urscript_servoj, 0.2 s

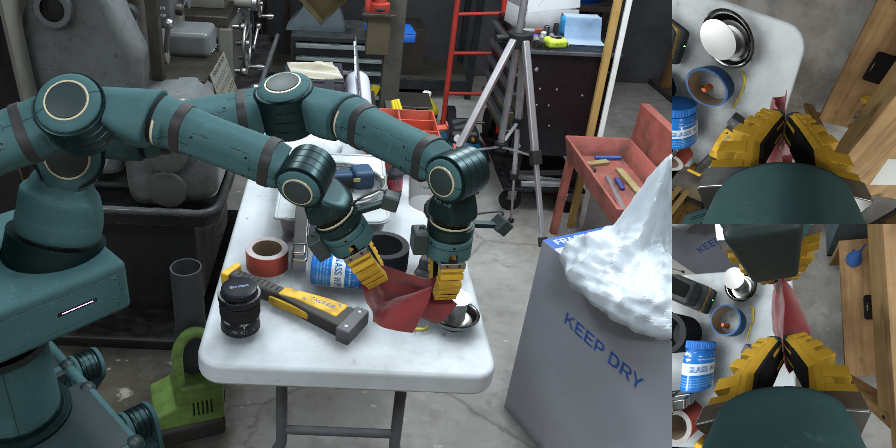R joints -72 87 -59 53 -116 -47 152, 540 414 189, 35 42 -84, 78 -63 1, 0. L joints 55 60 68 62 -75 87 -127, 612 496 163, 0 1 -100, 78 -63 -1, 0. Torso joints 15. Camera 1095 -239 772, -60 62 -51, 70 72 4
servoj([-1.2652, 1.5215, -1.0282, 0.9237, -2.0301, -0.8120, 2.6531]) # right
rq_move(254) # right
servoj([0.9547, 1.0525, 1.1861, 1.0838, -1.3029, 1.5197, -2.2242]) # left
rq_move(255) # left
set_torso([0.015])

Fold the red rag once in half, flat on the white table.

servoj([-1.2758, 1.5066, -1.0434, 0.9178, -2.0713, -0.8725, 2.6164]) # right
rq_move(255) # right
servoj([0.9747, 1.0686, 1.2057, 1.0594, -1.2143, 1.5763, -2.1956]) # left
